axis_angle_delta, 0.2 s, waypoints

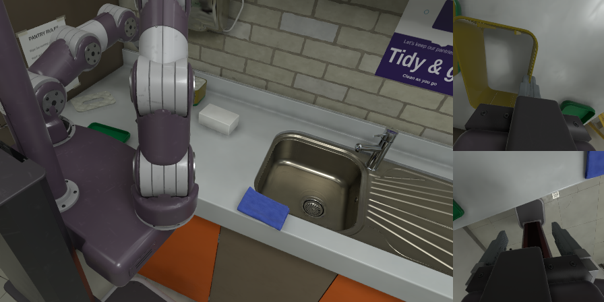R 287 -14 207, 0 0 -100, 0 -100 0, 94. L 569 267 62, 3 1 -100, -93 -37 -3, 2. Base. Camera -259 -466 833, 67 33 -67, 52 -85 11

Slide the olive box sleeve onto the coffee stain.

right position: 0.0 0.0 0.0; rotation: 0.65 -0.76 0.00 0.1
left position: -1.1 -1.9 0.0; rotation: -0.23 0.79 -0.56 0.5; gripper: 0.0
base: 0.0 0.1 0.0
